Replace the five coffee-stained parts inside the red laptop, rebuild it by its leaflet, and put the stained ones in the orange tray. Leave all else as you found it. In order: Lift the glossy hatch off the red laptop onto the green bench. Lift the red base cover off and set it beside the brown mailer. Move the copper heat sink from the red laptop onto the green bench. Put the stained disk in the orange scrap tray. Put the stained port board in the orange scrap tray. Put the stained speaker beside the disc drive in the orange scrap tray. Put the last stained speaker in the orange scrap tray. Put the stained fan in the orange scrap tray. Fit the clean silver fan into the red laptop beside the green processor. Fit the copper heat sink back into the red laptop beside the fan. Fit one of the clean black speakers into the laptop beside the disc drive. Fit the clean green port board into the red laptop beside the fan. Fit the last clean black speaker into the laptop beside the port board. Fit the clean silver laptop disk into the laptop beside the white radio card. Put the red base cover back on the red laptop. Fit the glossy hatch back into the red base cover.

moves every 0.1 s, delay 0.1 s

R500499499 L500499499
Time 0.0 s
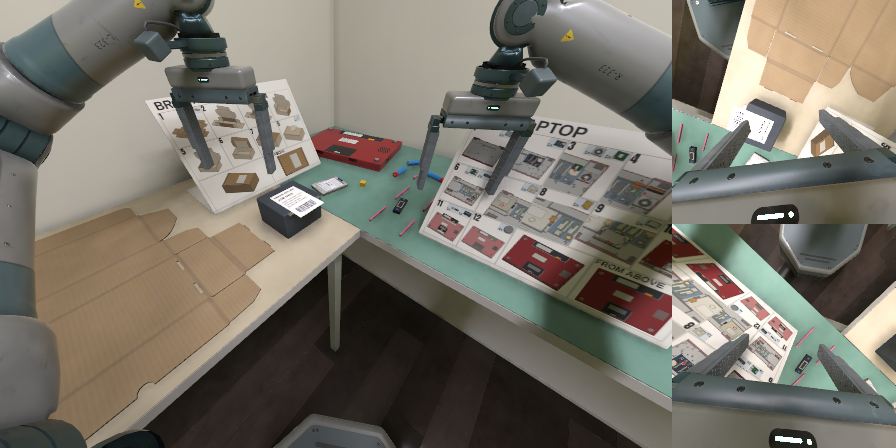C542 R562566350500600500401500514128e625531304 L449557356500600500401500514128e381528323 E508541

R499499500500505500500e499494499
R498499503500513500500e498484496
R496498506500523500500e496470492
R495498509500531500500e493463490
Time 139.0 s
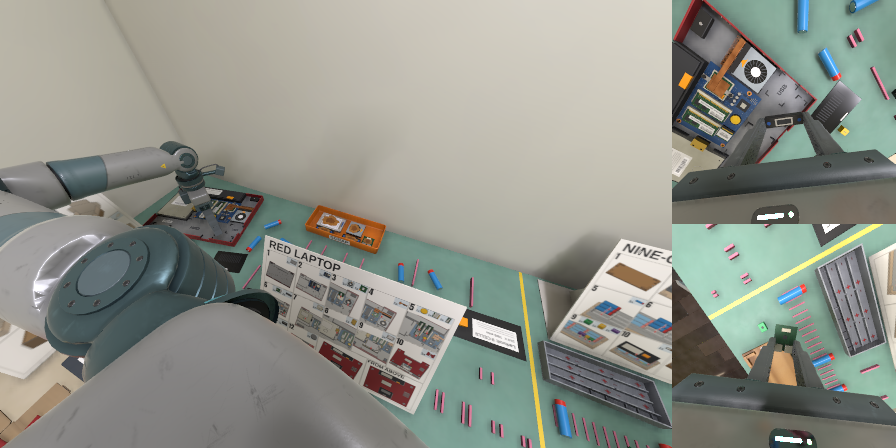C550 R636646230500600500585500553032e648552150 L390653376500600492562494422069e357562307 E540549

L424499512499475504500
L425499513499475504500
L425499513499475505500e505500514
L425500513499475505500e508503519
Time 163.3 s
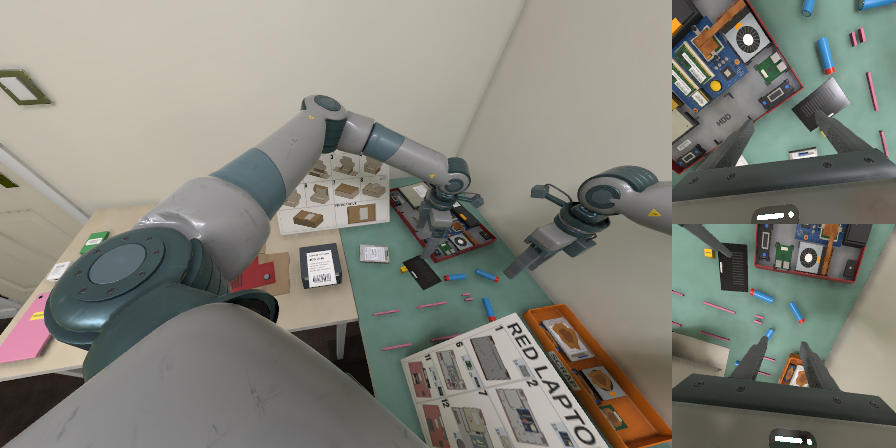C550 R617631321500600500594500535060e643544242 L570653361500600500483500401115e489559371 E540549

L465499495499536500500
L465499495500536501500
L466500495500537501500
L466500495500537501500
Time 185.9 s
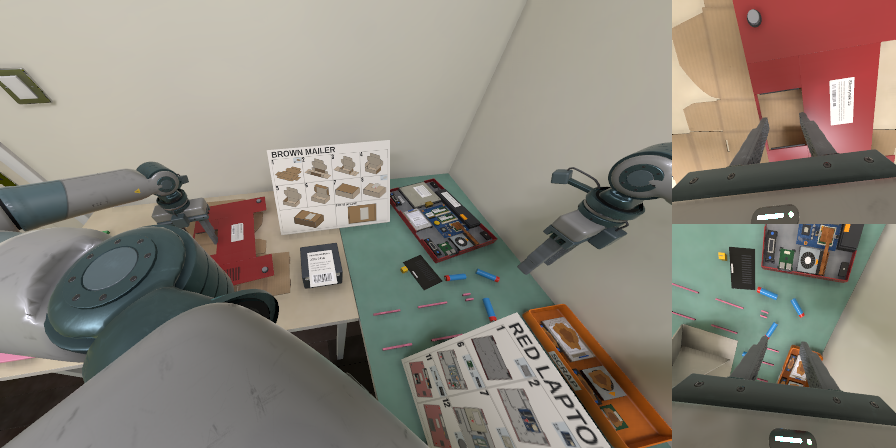C550 R618616317501600500594499535060e646537238 L390653359500600500596500529057e352560288 E540549

R499479493 L509433492500495500500e498486490
L511427491500494500500e498485491
L513425490500494500500e499487495
L515424489500494500500e499488500
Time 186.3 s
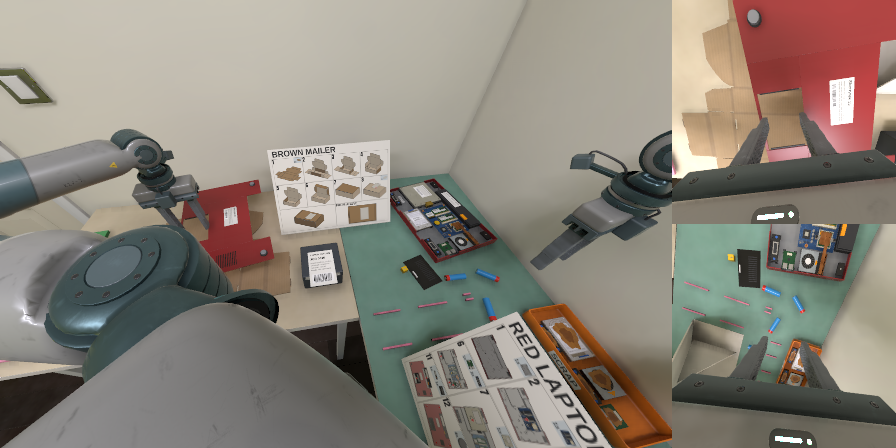C550 R617609315500600500594500535060e646531235 L393630356500600500594500535057e351556283 E540549

Re499499502 L517424488499495500500e501487506
L521426488499495500500e502487513
L527428488499495500500e503485520
L537435488e506486531
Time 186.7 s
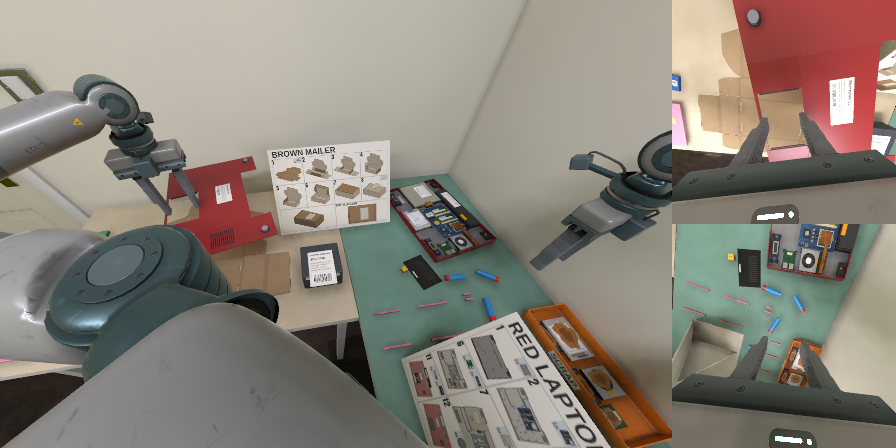C550 R617609315500600500594500535060e646531236 L399605353499600500591501541057e351552284 E540549

L548445488e509486541
L560464490499502499500e513478547
L568482492499505499500
L573500494499509499500
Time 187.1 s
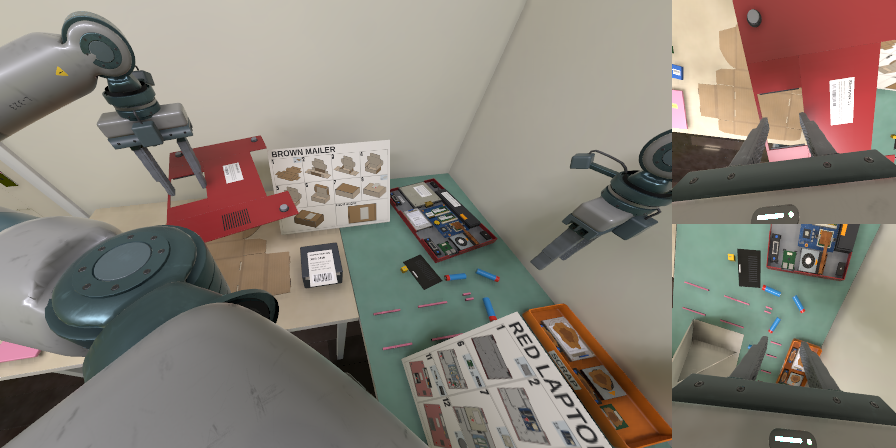C550 R617608315500600500594500535060e646531236 L416587350499600500591501542057e354546295 E540549

L576511496499512499500
L576518497499514499500
L576521497499515499500
L576521498499516498500
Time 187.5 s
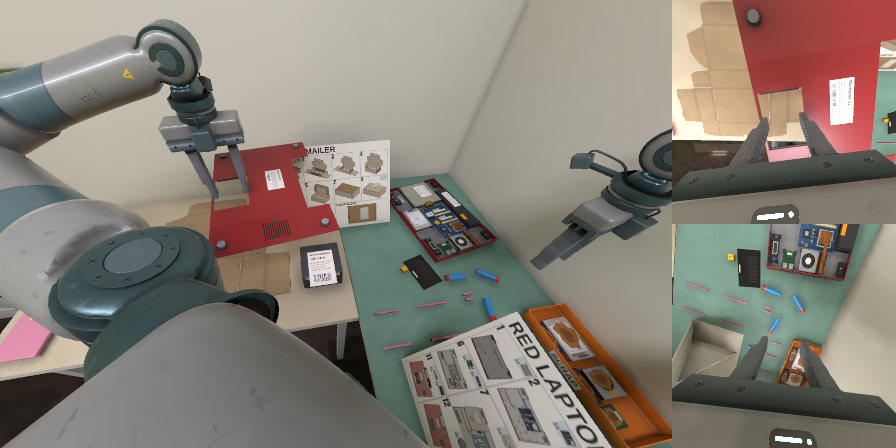C550 R617608315500600500594500535060e646531235 L441591349498600499596502529057e363544319 E540549

L576521498499517498500
L576521498499517498500e568526574
Re499500502 L576520499500517499500e573524566
L575520500500517499500e578523559
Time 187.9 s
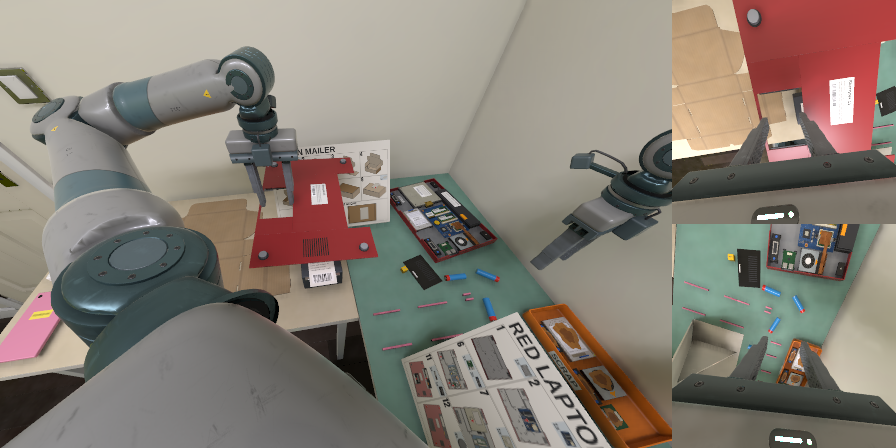C550 R617609315500600500594500535060e645531235 L467599349498600498600502509057e383552346 E540549

L575519501500518499500
L574520501500517498500
L574520502500516498500
L574521503500515498500e576517526
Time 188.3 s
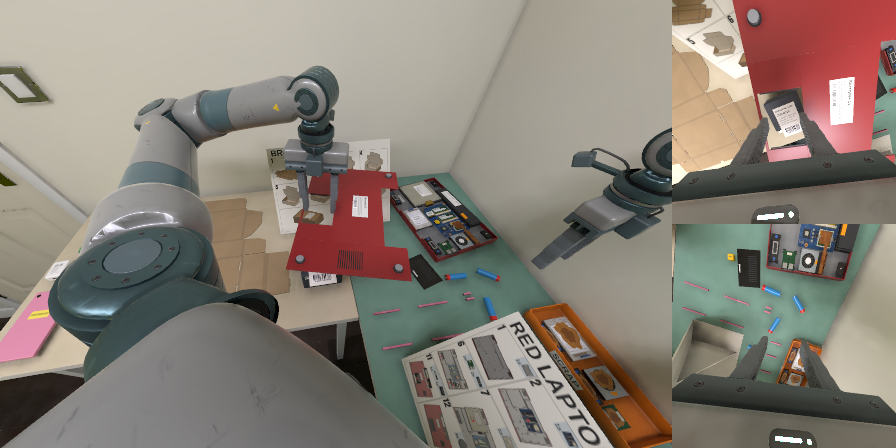C550 R617608315500600500594500535060e645530235 L492606350498600498599502489057e410559365 E540549

L574521504500515498500e571505521
L574521506500513498500e568502516
L573522509500512499500
L572523511500510499500
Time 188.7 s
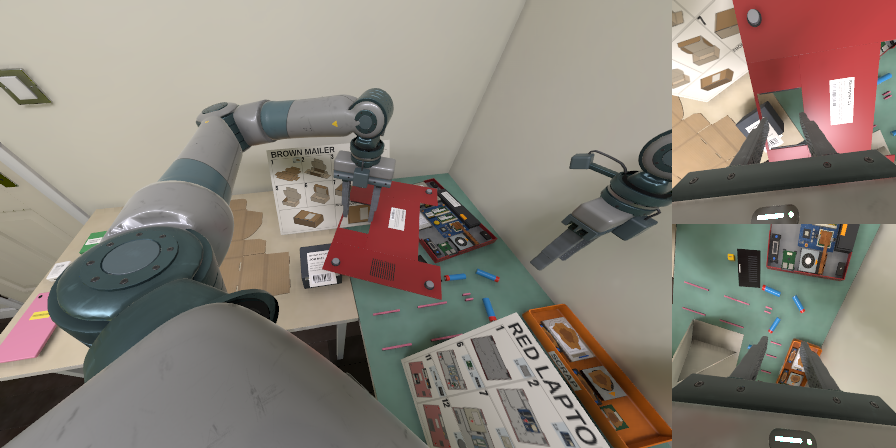C550 R616609315500600500594500535060e645530235 L518614352498600497596501472057e435563374 E540549

L571524514500508499500
L570526517
L568527521501501498500
L565529526501495498500
